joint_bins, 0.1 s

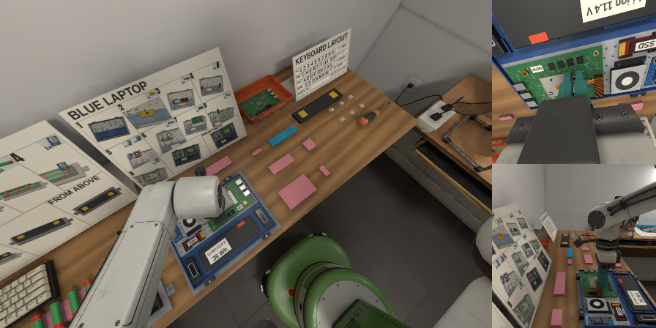R joints -91 87 123 116 -70 -62 150, 585 197 43, 1 0 -100, 3 100 0, 8. Torso joints 492. Base. Head -35 68. Camera 489 162 568, 31 -22 -93, -57 -82 0

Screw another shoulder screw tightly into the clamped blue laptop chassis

129 128 128 128 128 127 128 62 128 128 128 128 128 128
